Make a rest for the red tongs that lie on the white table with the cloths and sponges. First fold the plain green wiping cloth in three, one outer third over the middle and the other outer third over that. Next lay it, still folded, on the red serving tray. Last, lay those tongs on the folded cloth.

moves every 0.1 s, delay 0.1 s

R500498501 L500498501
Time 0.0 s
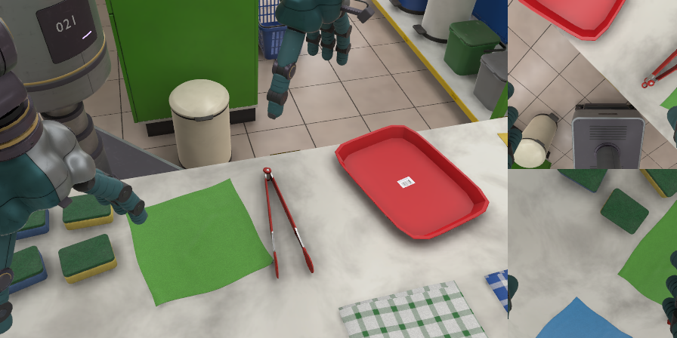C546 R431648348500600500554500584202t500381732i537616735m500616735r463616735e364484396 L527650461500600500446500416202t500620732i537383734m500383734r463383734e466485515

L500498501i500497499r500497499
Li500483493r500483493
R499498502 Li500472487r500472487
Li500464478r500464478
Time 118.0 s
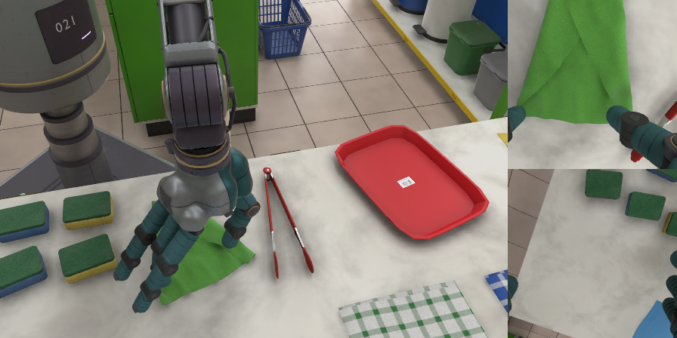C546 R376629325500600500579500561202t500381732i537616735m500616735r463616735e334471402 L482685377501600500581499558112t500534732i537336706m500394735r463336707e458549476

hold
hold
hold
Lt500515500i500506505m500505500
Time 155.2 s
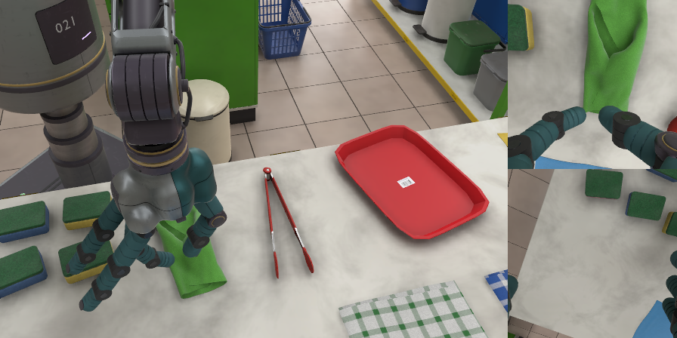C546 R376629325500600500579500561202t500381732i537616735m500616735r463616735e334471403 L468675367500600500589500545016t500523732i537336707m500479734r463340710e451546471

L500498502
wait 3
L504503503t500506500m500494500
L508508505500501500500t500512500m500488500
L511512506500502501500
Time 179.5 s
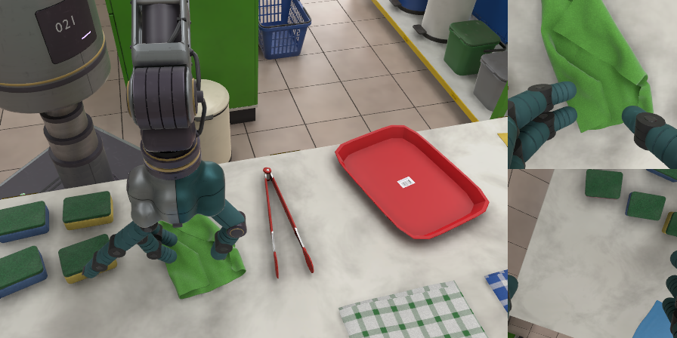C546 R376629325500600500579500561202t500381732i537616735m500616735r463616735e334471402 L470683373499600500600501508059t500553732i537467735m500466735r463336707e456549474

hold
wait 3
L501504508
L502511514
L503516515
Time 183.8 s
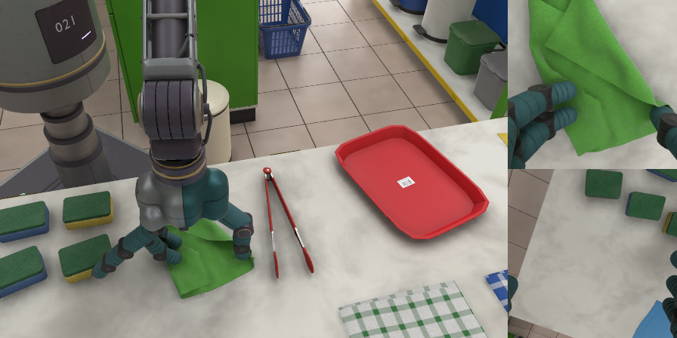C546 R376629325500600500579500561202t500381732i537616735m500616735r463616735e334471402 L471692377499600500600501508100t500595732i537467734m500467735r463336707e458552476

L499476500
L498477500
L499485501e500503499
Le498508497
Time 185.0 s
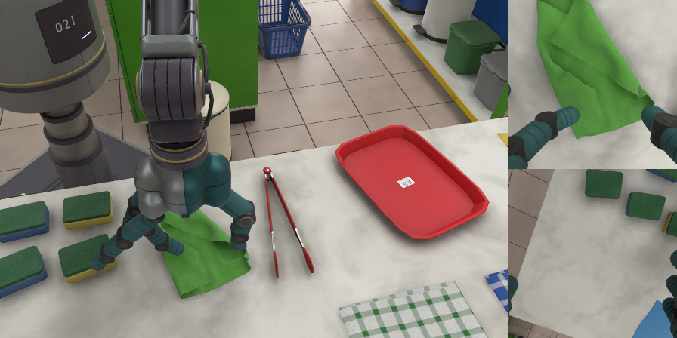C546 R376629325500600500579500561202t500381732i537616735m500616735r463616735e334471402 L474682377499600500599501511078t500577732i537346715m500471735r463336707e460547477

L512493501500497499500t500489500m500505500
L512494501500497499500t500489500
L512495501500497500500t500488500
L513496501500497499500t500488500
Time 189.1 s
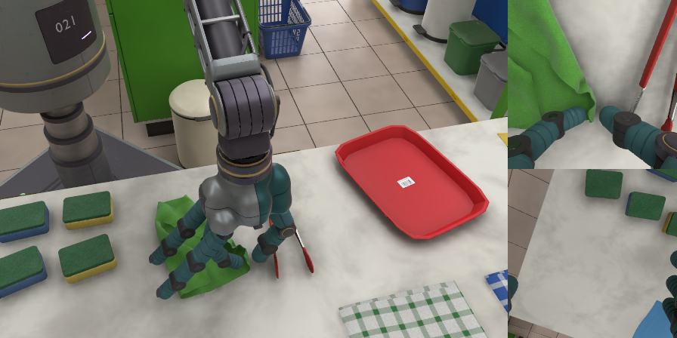C546 R376629325500600500579500561202t500381732i537616735m500616735r463616735e334471402 L497691376501600497595500530016t500524732i537338709m500480735r463339709e458564476

Lt500495500m500505500
Lt500495500m500505500
Lt500495500m500506500
Lt500495500m500506500
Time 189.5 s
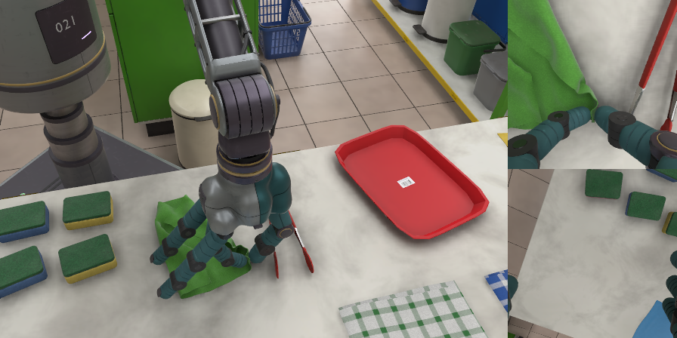C546 R376629325500600500579500561202t500381732i537616735m500616735r463616735e334471402 L497691376501600497595500530002t500517732i537340710m500486735r463340710e458564476

Lt500495500m500506500
Lt500494500m500507499
Lt500489496i500498498m500517493r500498498
Lt500479490i500503502m500532484r500503502
Lt500471485i500508506m500543475r500508506
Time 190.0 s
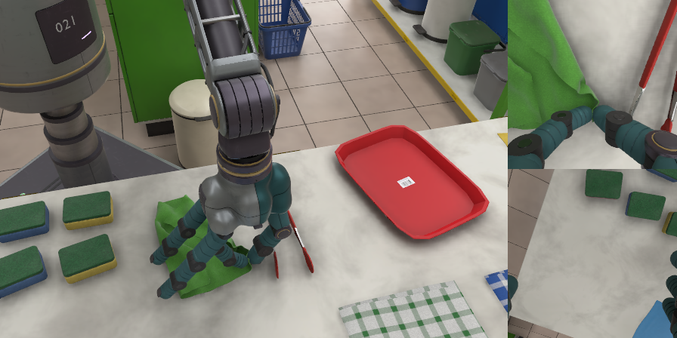C546 R376629325500600500579500561202t500381732i537616735m500616735r463616735e334471402 L497691376501600497595500530000t500515734i537340711m500488737r463340711e458564476

Li500509507m500543476r500509507
Li500506504r500506504
Li500503502r500503502
Lt500473486i500501500r500501500
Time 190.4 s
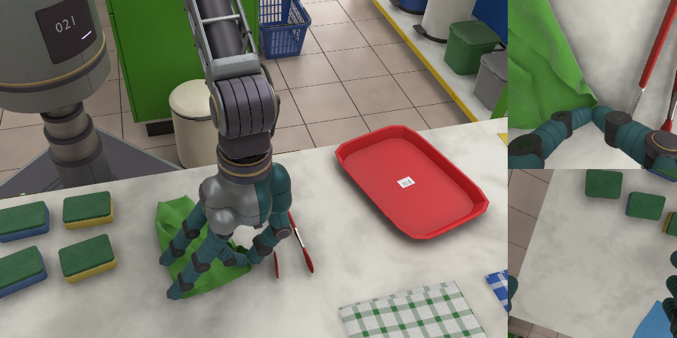C546 R376629325500600500579500561202t500381732i537616735m500616735r463616735e334471402 L497691376501600497595500531000t500514733i537358724m500489736r463358724e458564476

hold
Li500496498r500496498
hold
hold
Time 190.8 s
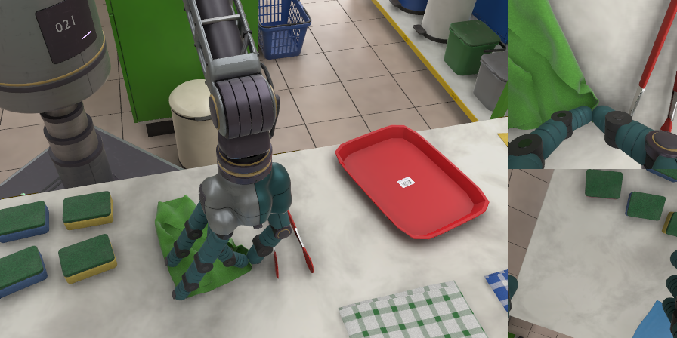C546 R376629325500600500579500561202t500381732i537616735m500616735r463616735e334471402 L497691376501600497595500530000t500514733i537363728m500489736r463363728e458564476

Li500500499r500500499
Li500504502r500504502
Li500506503r500506503
L498495502i500508504r500508504
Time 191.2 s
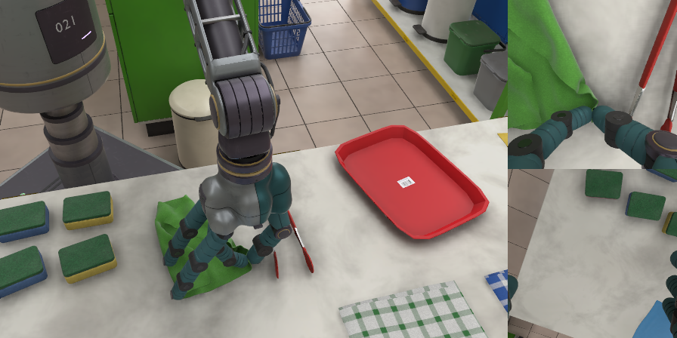C546 R376629325500600500579500561202t500381732i537616735m500616735r463616735e334471402 L497691376501600497595500531000t500514732i537361725m500489736r463361725e458564476

L497489501501500500500i500507504r500507504
L494483499i500507503r500507503
L490482497501499501500i500505502r500505502
L487484496501498500500i500504501r500504501
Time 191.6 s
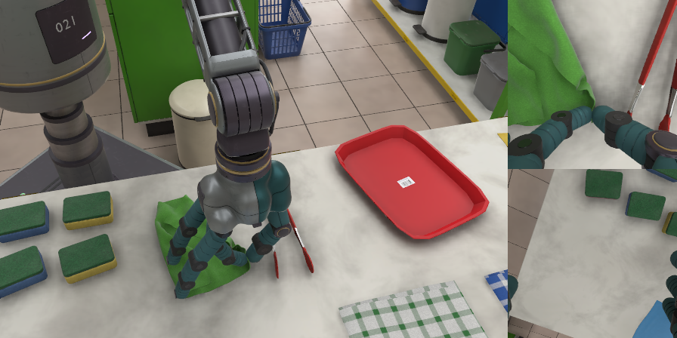C546 R376629325500600500579500561202t500381732i537616735m500616735r463616735e334471402 L497688375500600498595500531000t500514732i537369730m500488736r463369730e457563476

L484487495501498500500i500504502r500504502
L483489494501498500500i500503501r500503501
L483491494500498500500
L482494494500497500500
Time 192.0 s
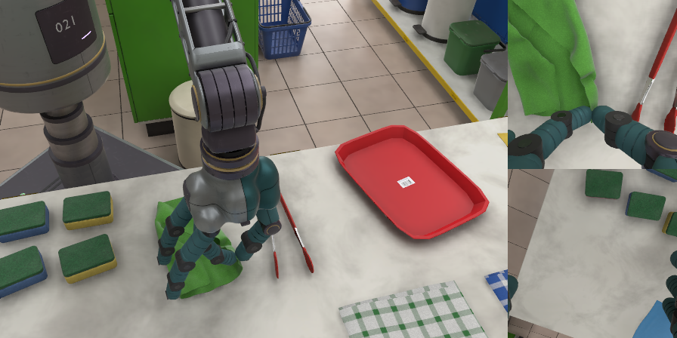C546 R376629325500600500579500561202t500381732i537616735m500616735r463616735e334471402 L492683372500600499594500533000t500514732i537375732m500488736r463375732e454561473

L483495494
L482496493499498500500
L481497493499498500500
L481498494499498500500
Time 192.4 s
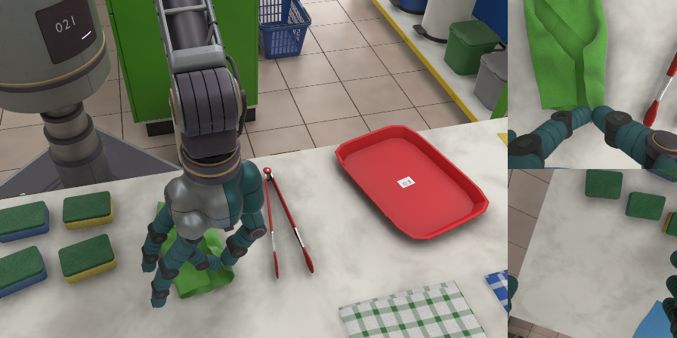C546 R376629325500600500579500561202t500381732i537616735m500616735r463616735e334471402 L484682368501600499593500537000t500514732i537376732m500488736r463376732e450559471

L481500494499498501500
L483501493499498500500
L483502494499498500500
L483503494499498500500
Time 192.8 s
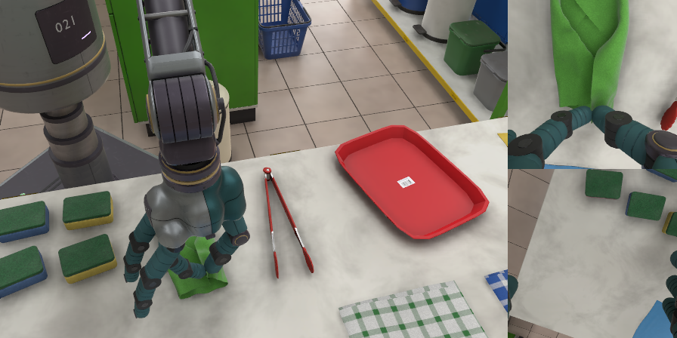C546 R376629325500600500579500561202t500381732i537616735m500616735r463616735e334471402 L478683365500600498592500539000t500514732i537376732m500489736r463376732e447561469

L483506495498498500500
L483508495
L486509496498499500500
L488508498
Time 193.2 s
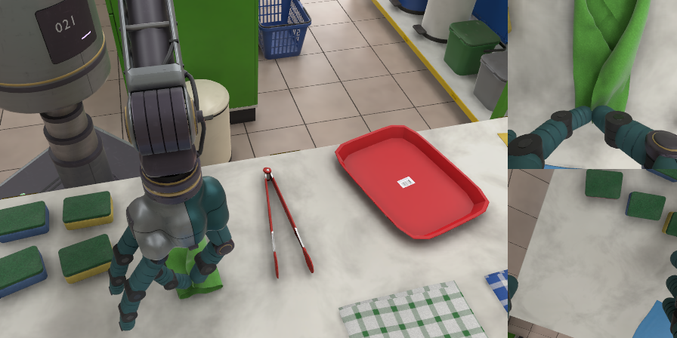C546 R376629325500600500579500561202t500381732i537616735m500616735r463616735e334471402 L472686361501600497591500542000t500514732i537376732m500489736r463376732e443562467

L493504500
hold
hold
hold
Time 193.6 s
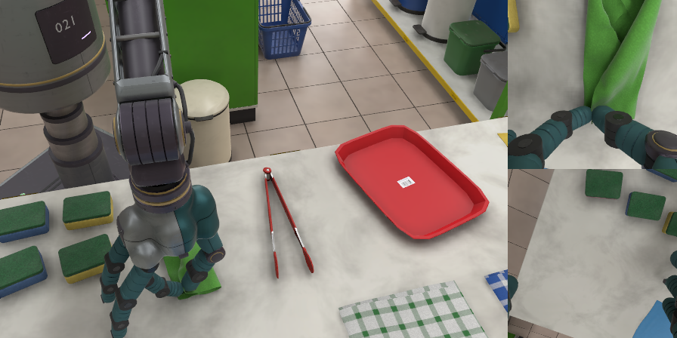C546 R376629325500600500579500561202t500381732i537616735m500616735r463616735e334471402 L468689360501600496591501542000t500514732i537376732m500489736r463376732e441564466

hold
hold
hold
hold
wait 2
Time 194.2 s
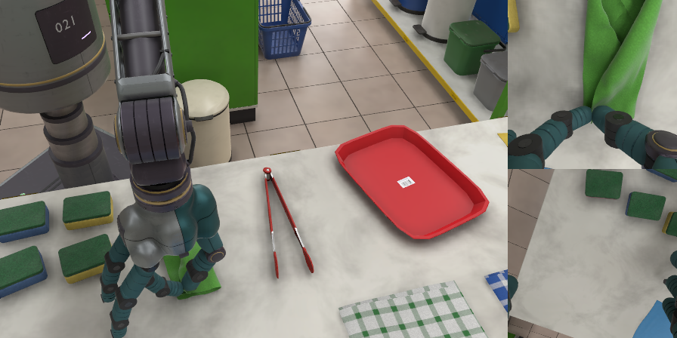C546 R376629325500600500579500561202t500381732i537616735m500616735r463616735e334471402 L469688360500600496591501542000t500514732i537376732m500489736r463376732e442564466

hold
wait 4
L497499502t500474487i500499500m500541477r500499500
L495501500499500499500t500488493i500488494m500524486r500488494
L492501499t500511498i500473485m500494495r500473485
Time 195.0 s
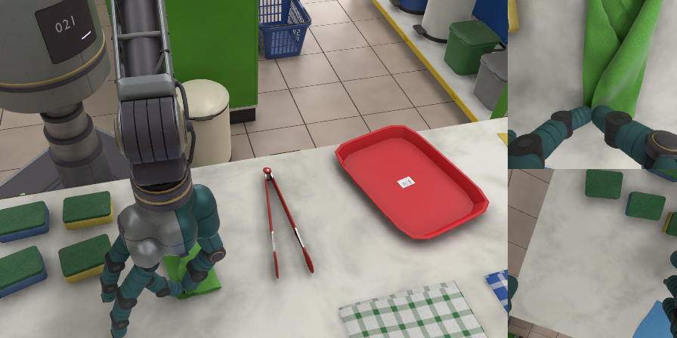C546 R376629325500600500579500561202t500381732i537616735m500616735r463616735e334471402 L468689360500600496591501542000t500514732i537375732m500489736r463375732e442564466

L490500499t500525500i500476486m500475499r500476486
L489498499t500528501i500479486m500472500r500479486
L489498499t500519501i500483487m500479502r500483487
L490494499t500508500m500493500
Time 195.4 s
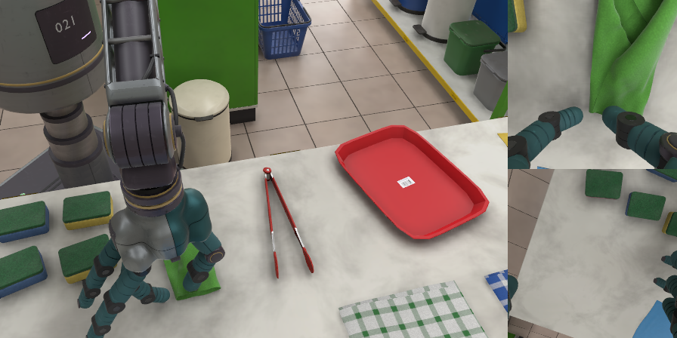C546 R376629325500600500579500561202t500381732i537616735m500616735r463616735e334471402 L465690359501600495591501542036t500533732i537348716m500469734r463348716e440564466

L492490500t500502500m500499500
L499483505501500501500
L506480512503500501500
L515482518503500501500e508503503
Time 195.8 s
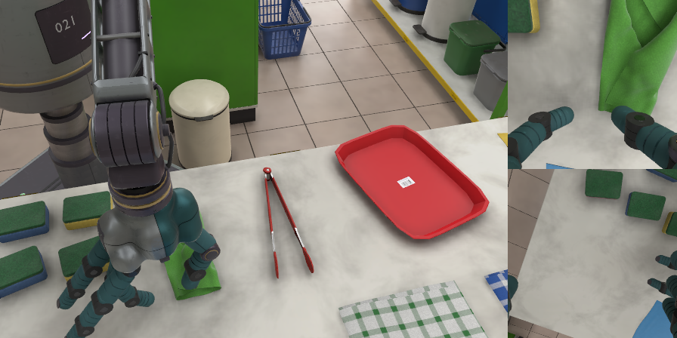C546 R376629325500600500579500561202t500381732i537616735m500616735r463616735e334471402 L462687358501600496591500542051t500541732i537336707m500462734r463336707e439561465

Re502505495 L520488522503500501500e514502507
L522494523502500501500
L519498522
L511495513
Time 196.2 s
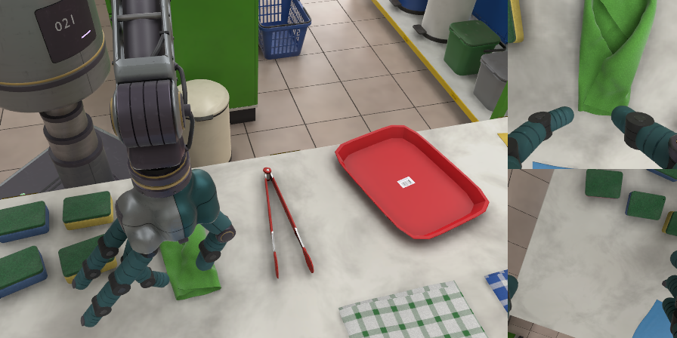C546 R376630325500600500579500561202t500381732i537616735m500616735r463616735e334472402 L470683365501600499591500542051t500541732i537336707m500462734r463336707e447557469

hold
hold
hold
L499498502
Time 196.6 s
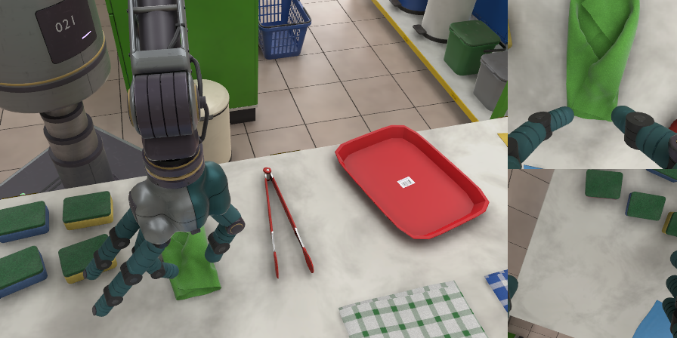C546 R376629325500600500579500561202t500381732i537616735m500616735r463616735e334471402 L473682368500600500591500542051t500541732i537336707m500462734r463336707e450555471

hold
hold
hold
L499498501
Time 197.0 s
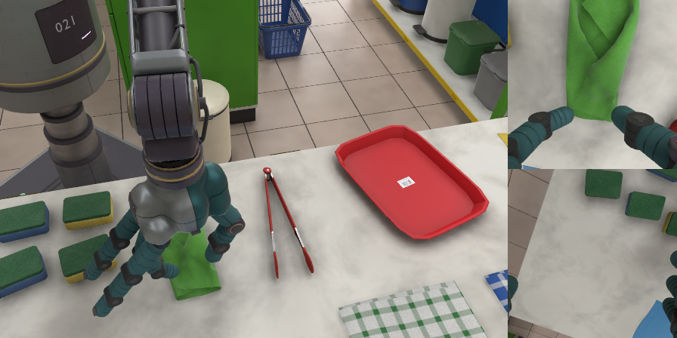C546 R376629325500600500579500561202t500381732i537616735m500616735r463616735e334471402 L473682368500600500591500542051t500541732i537336707m500462734r463336707e450555471

hold
hold
hold
L502505502500498500500t500497500m500502500
L504513501500497500500m500503499
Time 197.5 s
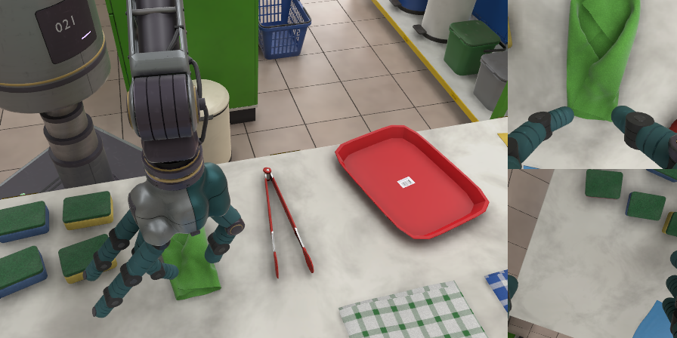C546 R376629325500600500579500561202t500381732i537616735m500616735r463616735e334471402 L472682367500600500591500542051t500541732i537336707m500462734r463336707e450555470

L504518502500497500500t500490497i500504503m500515496r500504503
L502516501t500497500i500500499m500503500r500500499
L501512502t500493498i500502502m500508498r500502502
L499509502499500500500t500502501i500497498m500495502r500497497
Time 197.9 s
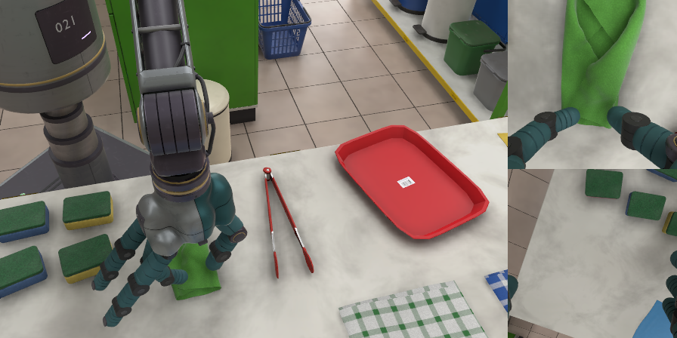C546 R376629325500600500579500561202t500381732i537616735m500616735r463616735e334471402 L474690367499600501589500545036t500535731i537338708m500470733r463338708e446565469

hold
Li500499499r500499499
Lt500502501r500494494
L499498503m500498501r500494494
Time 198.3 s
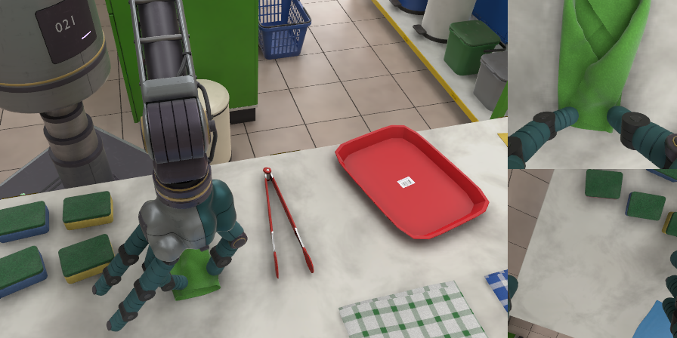C546 R376629325500600500579500561202t500381732i537616735m500616735r463616735e334471402 L474692367499600500589501545039t500535731i537337708m500468734r463341711e445566469

Li500498498r500495495
Lm500498501r500494494
Lr500494494
Li500497497r500494494
L498499504
hold
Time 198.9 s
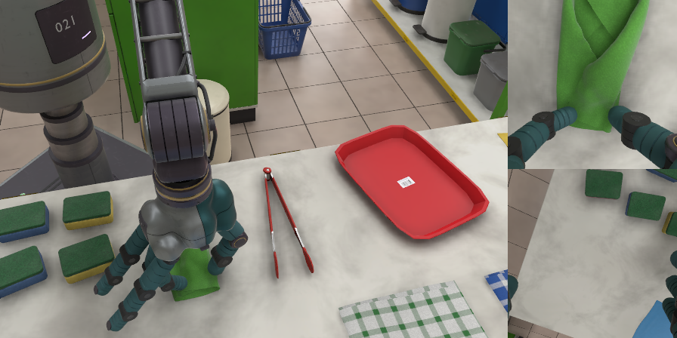C546 R376629325500600500579500561202t500381732i537616735m500616735r463616735e334471402 L474691367499600500589501545042t500537732i537338709m500467734r463341711e446566469

Li500496496m500498501
hold
hold
Lt500495500i500497497m500504500r500495496
Lm500505500
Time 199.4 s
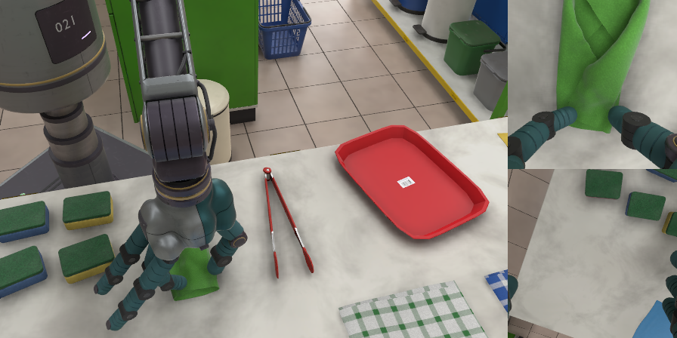C546 R376629325500600500579500561202t500381732i537616735m500616735r463616735e334471402 L474692367499600500589501545042t500537732i537339710m500466735r463341711e446565469

Lt500495500m500505500
Lt500495500m500505500
Lt500495500m500504500
Lt500495500m500504500
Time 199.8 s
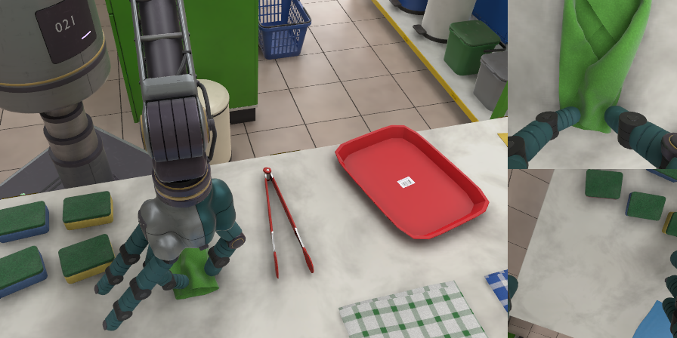C546 R376629325500600500579500561202t500381732i537616735m500616735r463616735e334471402 L474692367499600500589501545031t500531732i537340711m500472734r463336707e446565469

Lt500495500m500504500
Lt500495500m500504500
Lt500495500m500504500
Lt500495500m500504500
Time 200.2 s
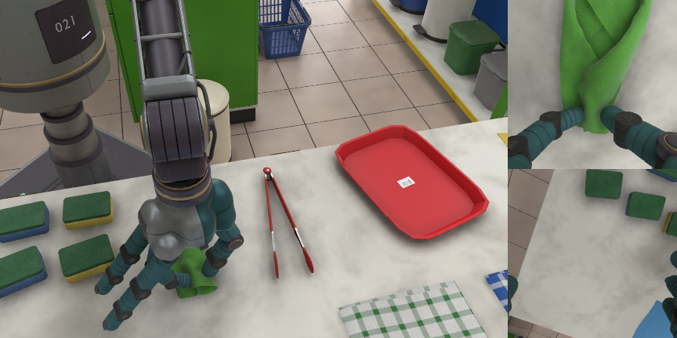C546 R376629325500600500579500561202t500381732i537616735m500616735r463616735e334471402 L474692367499600500589501545020t500525732i537340711m500477734r463336707e446565469

Lt500495500m500504501
Lt500495500m500504501
Lt500495500m500504500
Lt500495500m500505500
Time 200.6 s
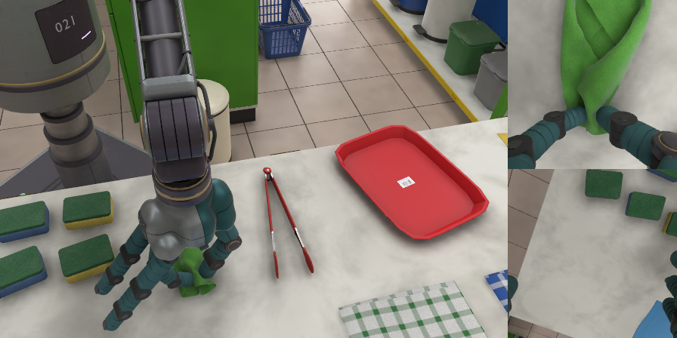C546 R376629325500600500579500561202t500381732i537616735m500616735r463616735e334471402 L474692367499600500589501545010t500519732i537340711m500481735r463336707e446565469

Lt500495500m500505500
Lt500495500m500504500
Lt500495500m500505500
Lt500494500m500501500
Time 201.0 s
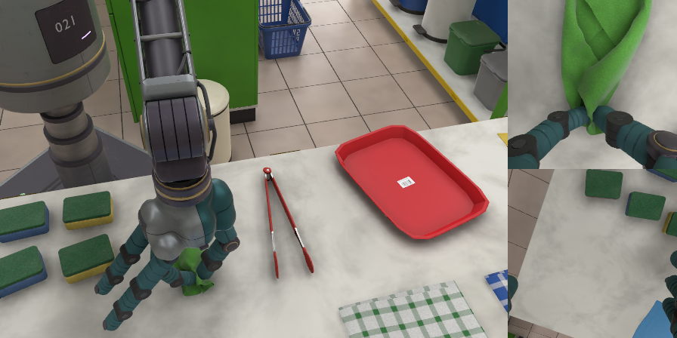C546 R376629325500600500579500561202t500381732i537616735m500616735r463616735e334471402 L474691367499600500589501545001t500514732i537340711m500485735r463336707e446565469

Lt500494498i500496496m500508497r500501501
Lt500484493i500500499m500523490r500505504
Lt500476488i500505504m500536482r500510508
Lt500474486i500508506m500540479r500510508
Li500507505r500510508
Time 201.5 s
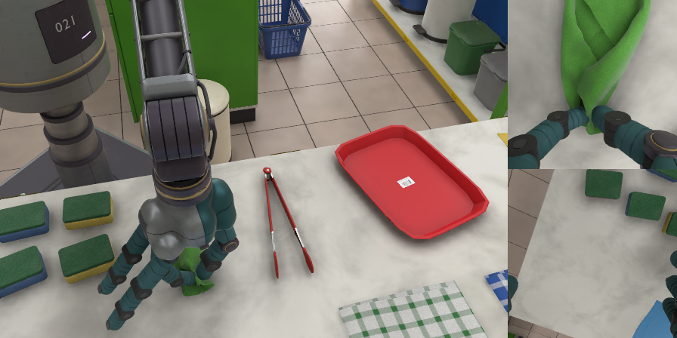C546 R376629325500600500579500561202t500381732i537616735m500616735r463616735e334471402 L474691367499600500589501545000t500513733i537346716m500485735r463342711e446565469

L499499502i500505503r500510507
Li500501501r500511507
Li500498499r500511507
Lr500511507
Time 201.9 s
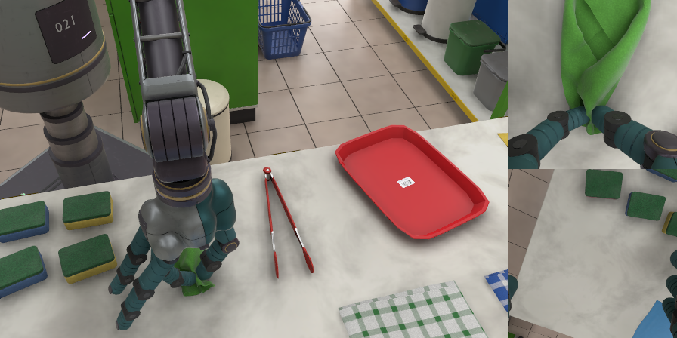C546 R376629325500600500579500561202t500381732i537616735m500616735r463616735e334471402 L474691367499600500589501545000t500513733i537361726m500485735r463355721e446566469

Li500499499r500511506
Lr500510505
Lr500508504
Li500503502r500507503
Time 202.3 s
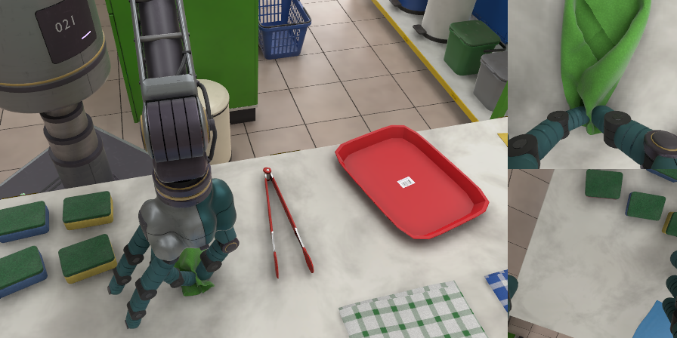C546 R376629325500600500579500561202t500381732i537616735m500616735r463616735e334471402 L474691367499600500589501545000t500513733i537359725m500485735r463368729e446566469

Li500504502r500505502
hold
Li500503501
Li500505502
Li500506503
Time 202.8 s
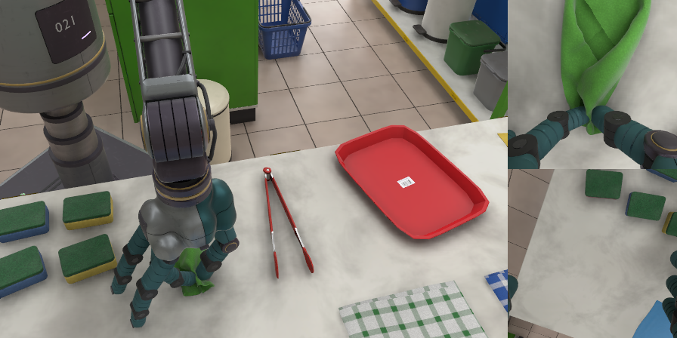C546 R376629325500600500579500561202t500381732i537616735m500616735r463616735e334471402 L474691367499600500589501545000t500513732i537363727m500485735r463375732e446566469

Li500507503
Li500506503
Li500505502
Li500505502
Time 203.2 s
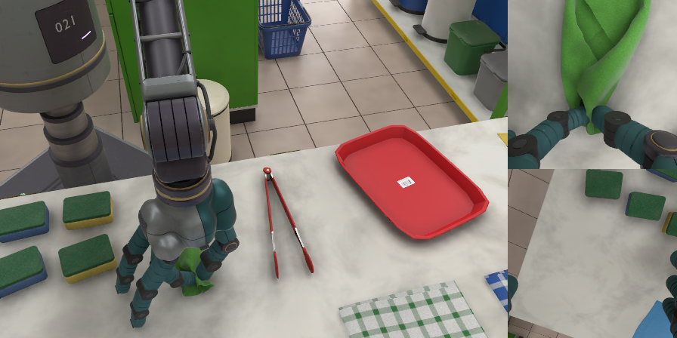C546 R376629325500600500579500561202t500381732i537616735m500616735r463616735e334471402 L474691367499600500589501545000t500513732i537371731m500485735r463375732e446566469

Li500503501
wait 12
Li500497498r500496498
Li500486492r500485492
Li500485492r500485492
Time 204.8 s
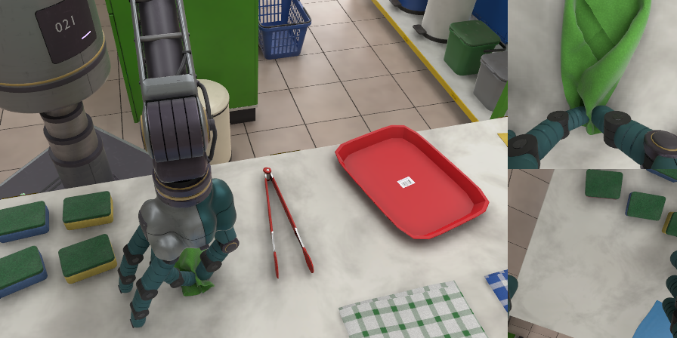C546 R376629325500600500579500561202t500381732i537616735m500616735r463616735e334471402 L474691367499600500589501545000t500513732i537375732m500485735r463375732e446566469

Li500485492r500485492
Li500486491r500486491
Li500486491r500486490
Li500486490r500488491
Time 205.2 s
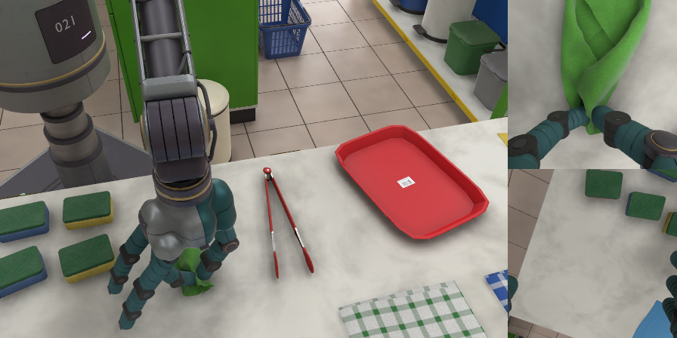C546 R376629325500600500579500561202t500381732i537616735m500616735r463616735e334471402 L474691367499600500589501545000t500513732i537356721m500485735r463355721e446566469

Li500487490r500488491
Li500489491r500490491
hold
Li500497497r500497497
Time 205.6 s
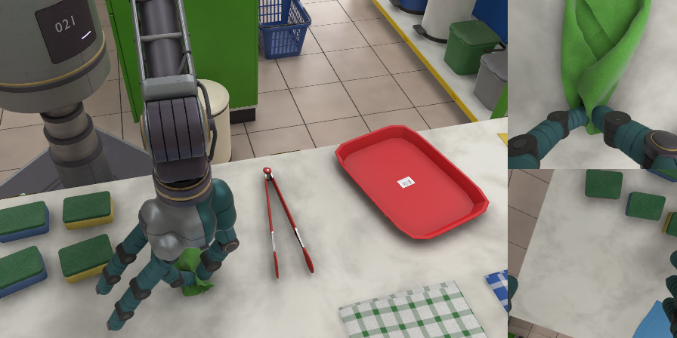C546 R376629325500600500579500561202t500381732i537616735m500616735r463616735e334471402 L474691367499600500589501545000t500513732i537339709m500485735r463339709e446566469

hold
hold
L498491503
L498483504500500499500
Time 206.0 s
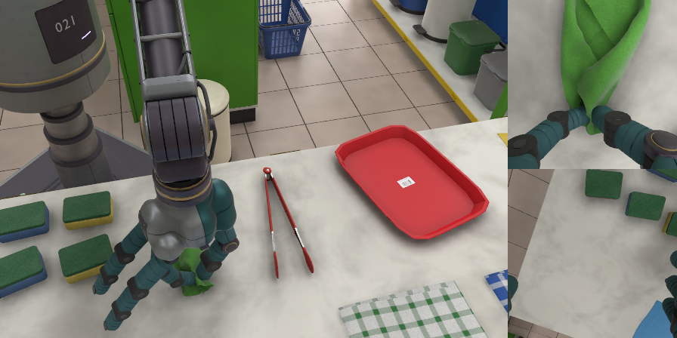C546 R376629325500600500579500561202t500381732i537616735m500616735r463616735e334471402 L474691367499600500589501545000t500513732i537336706m500485735r463336706e446566469

L498476505
L497474506
L497475506
L497478505
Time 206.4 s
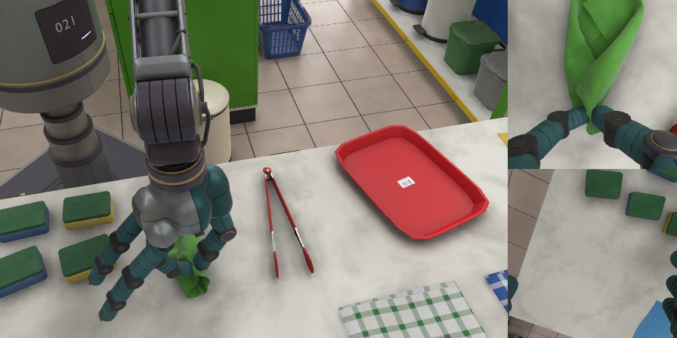C546 R376629325500600500579500561202t500381732i537616735m500616735r463616735e334471402 L473683368501600500589499545000t500513732i537336706m500485735r463336706e450556471

L498486504
hold
hold
hold
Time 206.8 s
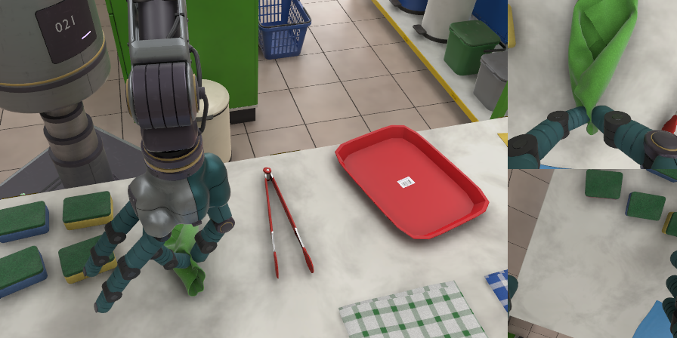C546 R376629325500600500579500561202t500381732i537616735m500616735r463616735e334471402 L473679369500600500589500545000t500513732i537336706m500485735r463336706e452550472

hold
hold
hold
L500497502
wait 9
L498490504
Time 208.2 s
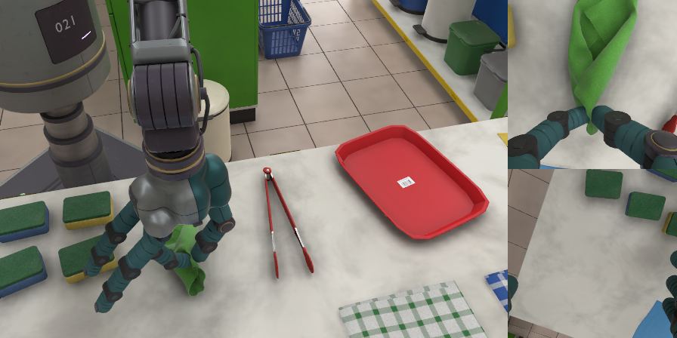C546 R376629325500600500579500561202t500381732i537616735m500616735r463616735e334471402 L473679369500600500589500545000t500513732i537336706m500485735r463336706e452551472

L497481507500501500500
L497473509
L496472510500501500500
L496472511
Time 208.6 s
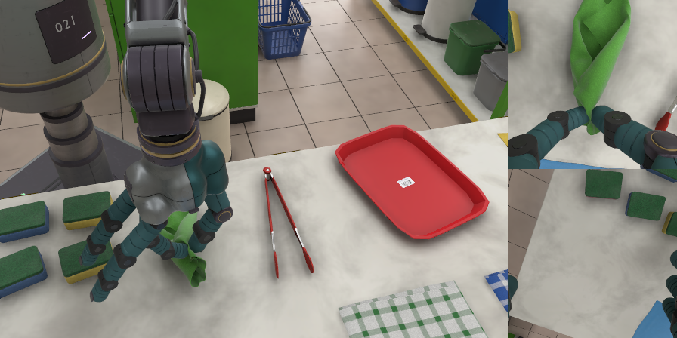C546 R376629325500600500579500561202t500381732i537616735m500616735r463616735e334471402 L472673371501600500590500544000t500513732i537336706m500485735r463336706e454544474

L495473511501501501500
L495473512501501501500
L494474512501502501500
L495475512
